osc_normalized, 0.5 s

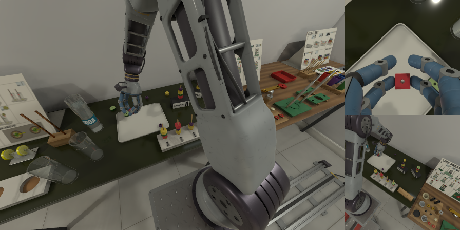R 754 216 102, -33 33 -88, 69 72 1, 16, tips 18 -16 147, 18 16 147, -18 17 147, -18 -18 147. Base. Head -21 48. Camera 305 162 519, 62 -24 -75, -36 -93 0

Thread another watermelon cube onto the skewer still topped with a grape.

[-0.354, -0.591, 0.164, -0.001, 0.005, 0.431, 0.75, 0.000, 0.000, 0.000, 0.000, 0.000, 0.000, 0.000, -0.009, -0.010, 0.000, 0.008, -0.007, 0.000, 0.000, 0.000, 0.000, 0.000]
